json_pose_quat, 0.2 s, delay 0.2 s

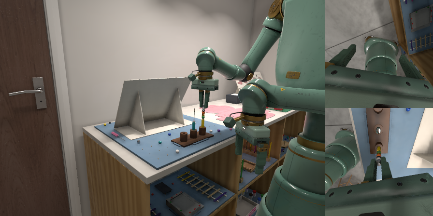R 386 -208 959, -2 -1 -100, 71 -70 0, 13. L 334 99 848, 0 0 -100, 0 -100 0, 110. Base. Camera 657 617 1142, -9 -97 -23, -100 10 0
{"right": {"position": [0.386, -0.208, 0.959], "rotation": [0.003, 0.923, 0.385, -0.011], "gripper": 0.013}, "left": {"position": [0.334, 0.099, 0.848], "rotation": [0.000, -1.000, 0.000, 0.000], "gripper": 0.110}, "base": [0.000, 0.000, 0.000]}

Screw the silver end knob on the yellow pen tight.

{"right": {"position": [0.386, -0.207, 0.960], "rotation": [0.004, 0.952, 0.305, -0.009], "gripper": 0.010}}
